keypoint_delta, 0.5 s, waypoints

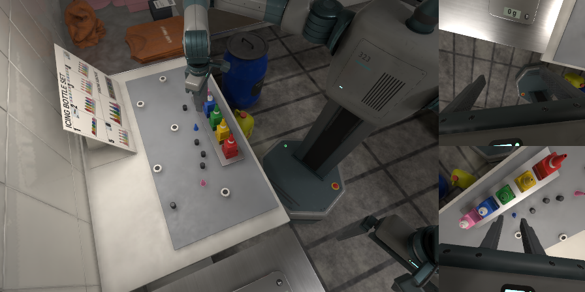R -54 702 575, 1 100 0, -33 0 -94, 40. L 342 579 40, 0 100 0, -69 0 73, 128. Base. Camera 876, 2 87 49, 100 -2 0

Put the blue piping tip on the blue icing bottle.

R470615496474500504522500497 L500500500500499500500499500 B500500500
